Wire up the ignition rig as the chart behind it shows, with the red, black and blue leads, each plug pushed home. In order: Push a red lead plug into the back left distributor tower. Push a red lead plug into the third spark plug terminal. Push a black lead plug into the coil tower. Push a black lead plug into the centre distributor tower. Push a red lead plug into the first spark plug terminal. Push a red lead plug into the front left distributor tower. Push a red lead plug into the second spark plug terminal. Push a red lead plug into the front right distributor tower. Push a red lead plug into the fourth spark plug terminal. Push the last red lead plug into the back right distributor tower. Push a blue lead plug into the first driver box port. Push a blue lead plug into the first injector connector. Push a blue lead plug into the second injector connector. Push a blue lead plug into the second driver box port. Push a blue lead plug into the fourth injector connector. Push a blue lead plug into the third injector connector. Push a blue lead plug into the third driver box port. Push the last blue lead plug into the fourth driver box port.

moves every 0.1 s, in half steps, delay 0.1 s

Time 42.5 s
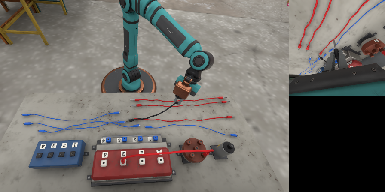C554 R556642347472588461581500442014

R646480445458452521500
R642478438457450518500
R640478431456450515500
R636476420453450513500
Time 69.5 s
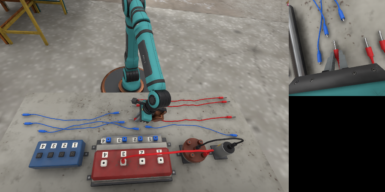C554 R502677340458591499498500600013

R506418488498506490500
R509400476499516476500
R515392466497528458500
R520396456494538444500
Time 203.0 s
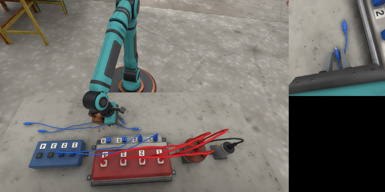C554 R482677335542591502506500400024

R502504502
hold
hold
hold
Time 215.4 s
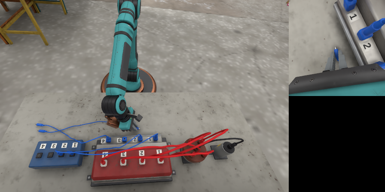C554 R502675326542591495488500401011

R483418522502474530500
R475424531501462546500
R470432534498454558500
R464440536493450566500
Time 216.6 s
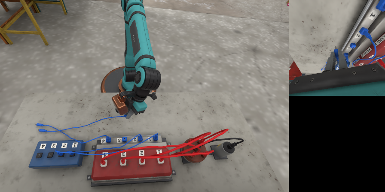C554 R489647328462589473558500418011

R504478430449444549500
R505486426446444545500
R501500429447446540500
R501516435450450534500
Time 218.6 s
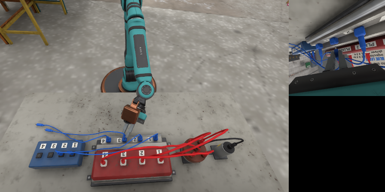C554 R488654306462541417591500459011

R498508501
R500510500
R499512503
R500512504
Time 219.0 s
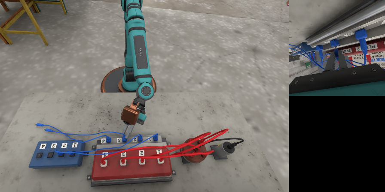C554 R488656306462541417591500459011

R499514503
R499516503
R499520503
R499522503
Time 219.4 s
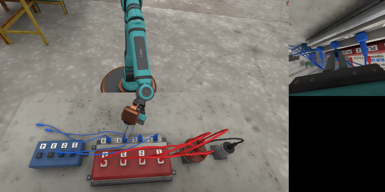C554 R488657306462540417591500459011

R497522503
R499514503
R499498503502500499500
hold
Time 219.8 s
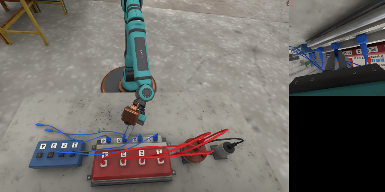C554 R488658306462539416591500459011

hold
hold
hold
hold
R499498503502500499500
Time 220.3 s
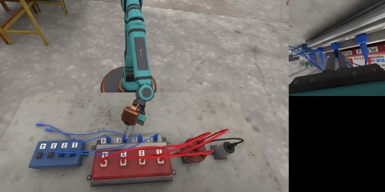C554 R488658306462540417591500459011

hold
R499500503
R500502504
hold
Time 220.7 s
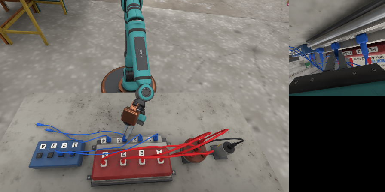C554 R488658306463541417591500459011

hold
hold
R501498502500500500500
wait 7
R501498502500500500514
R501498502500500500513
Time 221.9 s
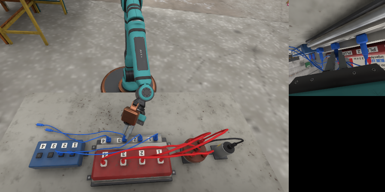C554 R488658306463540416591500459011

hold
R499496503
R501494506
R505490520502500499500
R513484538
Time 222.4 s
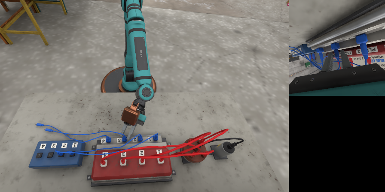C554 R488658306463540417591500459024

R523470562
R533456584
R533444603504500498500
R521444611509500496500
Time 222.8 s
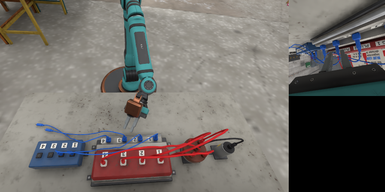C554 R492653316463541417591500459024

R485458592522500490500
R450474569535500484500
R425488543544500480500
R418494526549500478500
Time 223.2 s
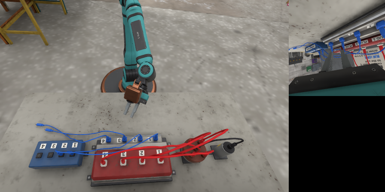C554 R489647330465553423591500459024

R419496515553500476500
R412498509558500473500
R405498508564500471500
R398498507566492472500
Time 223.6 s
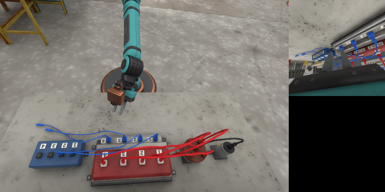C554 R475647333473577443591501458024

R399500505569482473500
R404500502566466477500
R412500498561452481500
R418500496557442486500
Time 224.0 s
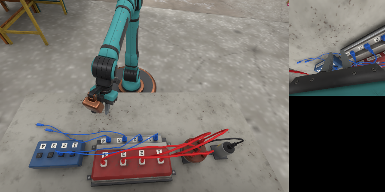C554 R459647333490596473595501469024

R422500495556438490500
R422500495556436497500
R419500494557436502500
R420498493556434507500
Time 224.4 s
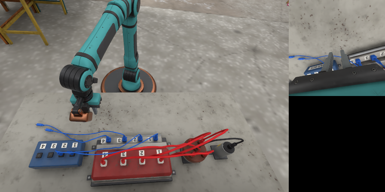C554 R446647332500600502600500503024

R423496490553434512500
R421496486550432517500
R415496483542430520500
R409498481532424518500
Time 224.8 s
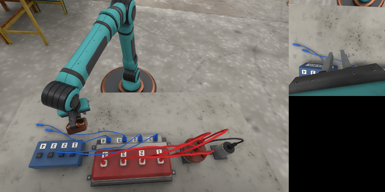C554 R434647330489595528592500540024

R404500477520420514500
R403504474511418509500
R403506471503416505500
R404508469501416504500
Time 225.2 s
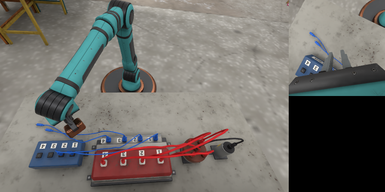C554 R418648326470591529567498575024

R404510469500416503500
R409516471499420503500
R417522475499428503500
R432530481499442503500
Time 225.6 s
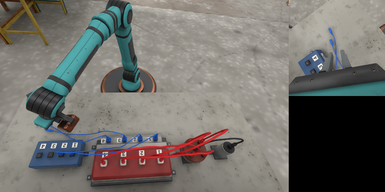C554 R403651321461591513527498596024

R447538485498460502500
R464536491498476502500
R480528496498488502500
R490514501
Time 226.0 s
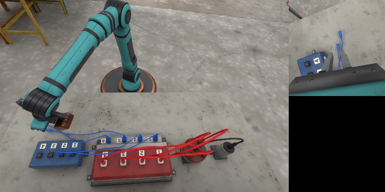C554 R395657318458591504505498600024

hold
hold
hold
R496516502498504500500
R490536504498510500500
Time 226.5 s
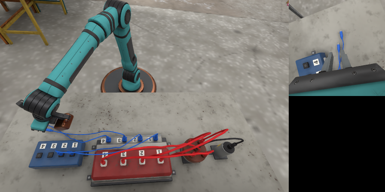C554 R394658318458591503504499600024

R482564507498518500500
R476580509498522500500
R477580510498520500500
R479570510
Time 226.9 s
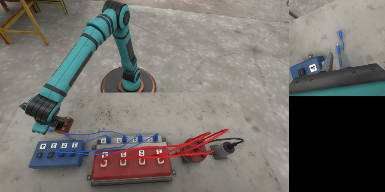C554 R391666318458591505511500599024

R487546506
R493528505
R496514503
hold
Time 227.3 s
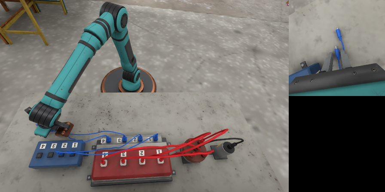C554 R388676319458591507517500599024

hold
hold
R498502502
R496502503
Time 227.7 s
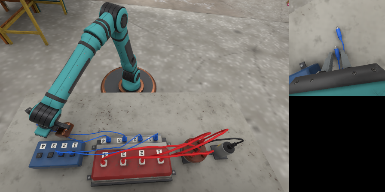C554 R388677319458591507517500599024

hold
hold
hold
R498502502500500500476
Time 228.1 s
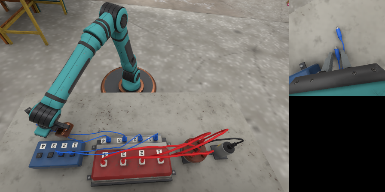C554 R388677319458591507517500599024

hold
hold
hold
hold
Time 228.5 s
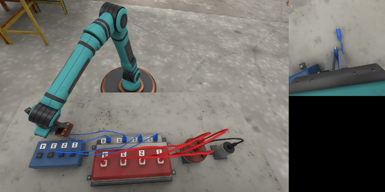C554 R388677320459591508517500599012

R500490500
R500472498498500498500
R503448493496502489500
R506426487494506475500
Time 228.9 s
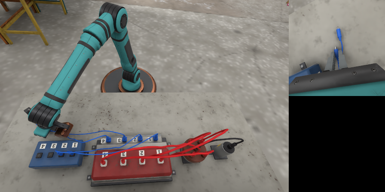C554 R388676319459591507517500599012

R508420478490510453500
R511426470486514435500
R515436462480516422500
R517444457478518417500
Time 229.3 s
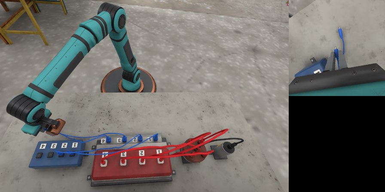C554 R389665316478597504522500598012

R522450449475520416500
R526456445472520414500
R530462442470518415500
R533470442467518416500
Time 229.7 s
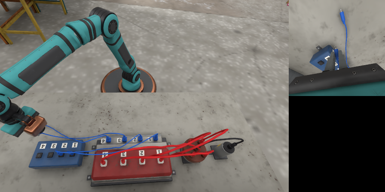C554 R392657308523597492532500595012

R538476441465520417500
R541482441463520418500
R543488442462520423500
R544494447464518431500
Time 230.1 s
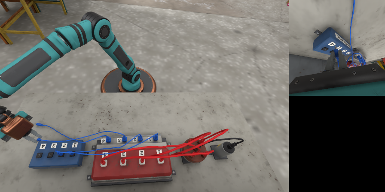C554 R398653298561574472542500591012

R544500454471514445500
R548504459480510463500
R544506469488506479500
R534506478494502490500
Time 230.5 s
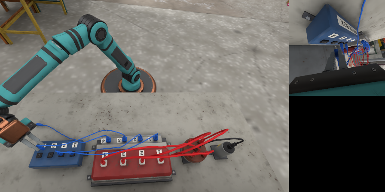C554 R405653290578545456550500587012

R519502489
hold
R504498500
hold
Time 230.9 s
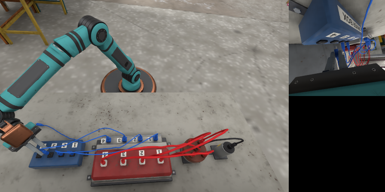C554 R409654287579540454550500586012

hold
hold
hold
hold
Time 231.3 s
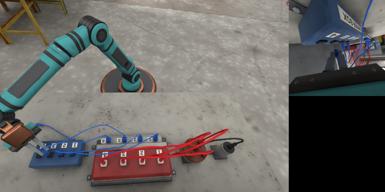C554 R409654287579540454550500586012

hold
hold
R501500502
R501504502
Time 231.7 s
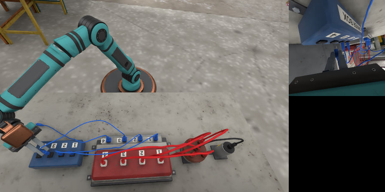C554 R409654287579540454550500586012

R501506502499500503500
R501508502
R501510502
R501512502
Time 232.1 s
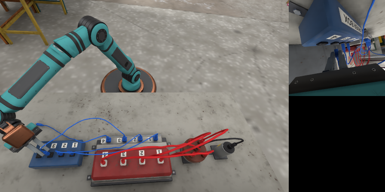C554 R409656287579541454550500586012

R499514503
R499512503
R501514502
R501514502
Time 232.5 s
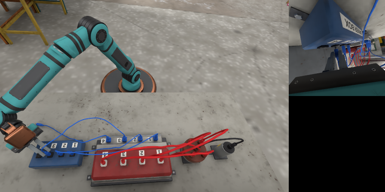C554 R409658287579541454550501586012

R501516502
R501520502
R501520502
hold
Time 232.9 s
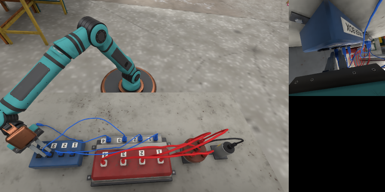C554 R409659287579540454550501586012

R501498502501500502500
hold
hold
hold
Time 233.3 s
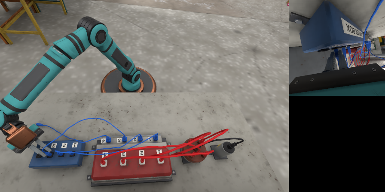C554 R409659287579540454550501586012

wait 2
R501496502501502502500
hold
R501498502
R501500502
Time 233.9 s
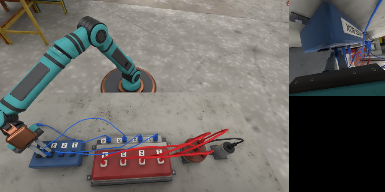C554 R409659287579541454551500586012

hold
hold
R501496502
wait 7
R501496502500500500515
R501496502500500500512
hold
hold
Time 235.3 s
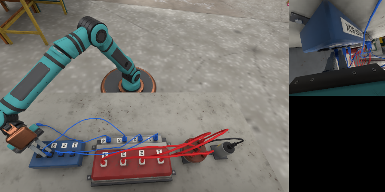C554 R409659287579541454551500586012

hold
hold
R499496505
R485490511
R468484521
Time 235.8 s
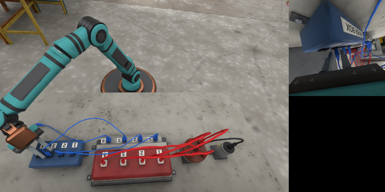C554 R409659287579541454551500586024

R448470538503498505500
R436462556507496512500
R441456569515490530500
R453458578525486548500
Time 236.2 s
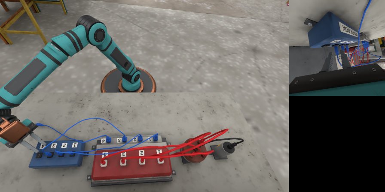C554 R401655293578545455550500587024

R467462580531480563500
R477464580532480569500
R481466579532478573500
R481468579532480574500
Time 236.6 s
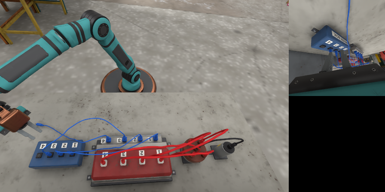C554 R396650305562573472540501591024

R479472578530478576500
R475476579528478577500
R464490577524478579500
R455504569521478579500
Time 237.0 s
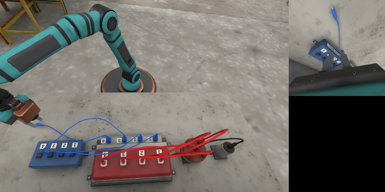C554 R392646317529595491529500596024

R448524552518478578500
R447540534518478578500
R453552519514480573500
R461554510511482565500
